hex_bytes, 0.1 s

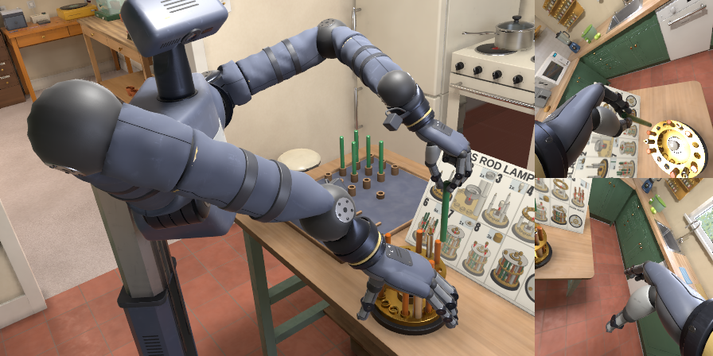R 142 552 540, 0 100 0, 100 0 -3, 96, tips 15 -12 123, 21 106 124, 4 106 125, -13 107 122, -28 104 102. L 308 549 876, 3 100 -1, -89 3 45, 5, tips 15 -36 124, 24 -56 125, 6 -56 125, -10 -42 56, -22 -42 51. Base. Camera 892, -5 49 87, 99 11 0

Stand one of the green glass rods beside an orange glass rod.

800800800800800800000800800800800800800800800800800800800800800800809801890800800800FFF800800800800800800800800800800800800800800800800800800
